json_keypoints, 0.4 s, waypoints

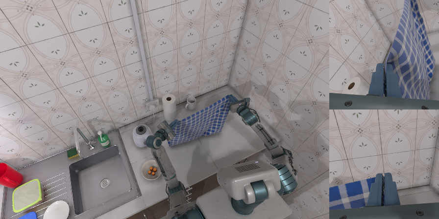R 612 -396 1295, 98 -13 -13, -13 -99 0, 2. L 607 3 1277, 45 -87 -22, -78 -26 -57, 2. Camera -10 277 2236, 60 -20 -77, -41 -91 -8
{"right": {"points": [493.9, -380.2, 1311.0, 613.2, -385.2, 1294.9, 610.2, -407.2, 1294.9]}, "left": {"points": [553.1, 107.3, 1303.6, 598.3, 0.4, 1271.0, 615.5, 6.2, 1283.5]}}

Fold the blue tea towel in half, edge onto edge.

{"right": {"points": [449.4, -367.6, 1258.6, 568.0, -385.8, 1247.3, 562.8, -406.8, 1247.4]}, "left": {"points": [519.8, 113.9, 1254.0, 551.6, 1.5, 1225.0, 568.8, 5.7, 1234.4]}}
